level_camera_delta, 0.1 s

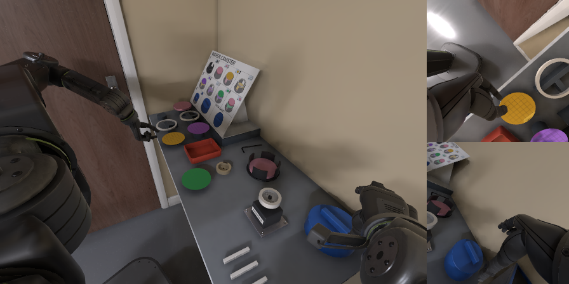R 253 311 201, 23 91 35, 50 -42 76, 81, tips 13 -10 103, 18 89 104, 3 90 105, -11 90 102, -24 88 86. L -247 437 669, 80 48 36, 43 -88 19, 7, tips 13 -26 104, 13 -53 105, 5 -37 62, -9 -34 56, -18 -33 50. Base. Camera 1352, -1 58 81, 100 1 0

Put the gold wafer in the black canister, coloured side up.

R500500500t500500500i500500500r500500500l500500500 L502506500501500499501t500500500i500500500m500500500r500500500l500500499 B500500500
